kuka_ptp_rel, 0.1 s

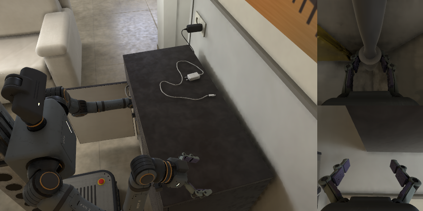R joints 48 29 118 29 -104 13, 598 -298 950, 85 0 -53, -1 100 -1, 106. L joints 2 33 77 22 -41 17, 564 478 435, 62 21 -76, -32 95 0, 50. Torso joints 409. Camera 388 -619 1671, 13 67 -73, 98 -21 -1

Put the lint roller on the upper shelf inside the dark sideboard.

L: PTP_REL {A1 1.98, A2 -0.66, A3 -2.69, A4 0.37, A5 0.45, A6 -1.75}
L: GRIP(40.6)
